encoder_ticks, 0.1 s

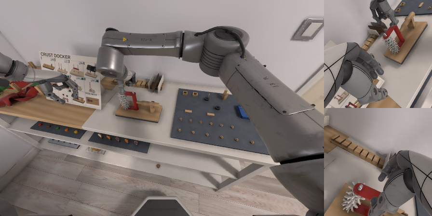R joints 102 15 -76 76 -120 85 -80, 624 188 168, 9 13 -99, 97 -23 6, 23, tips 15 23 122, 17 78 124, 7 47 80, -11 44 71. L joints 117 107 -126 108 -55 43 145, 511 407 203, 0 0 -100, -78 62 0, 30, tips 15 -28 135, 26 -74 136, 7 -74 135, -11 -44 71. Torso joints 631. Base. Head 0 46. Camera 136 4 531, 70 0 -72, 0 -100 0
3205,2215,1179,2917,682,3015,1143,23,15,23,122,17,78,124,7,47,80,-11,44,71,3378,3265,613,3272,1421,2542,3699,30,15,-28,135,26,-74,136,7,-74,135,-11,-44,71,631,0,0,2048,2050,2568

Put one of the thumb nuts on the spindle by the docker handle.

3218,2228,1189,2921,696,3023,1133,23,15,23,123,17,78,124,7,47,80,-11,44,71,3379,3265,613,3272,1420,2542,3699,30,15,-28,135,26,-74,136,7,-74,135,-11,-44,71,631,0,0,2048,2050,2567
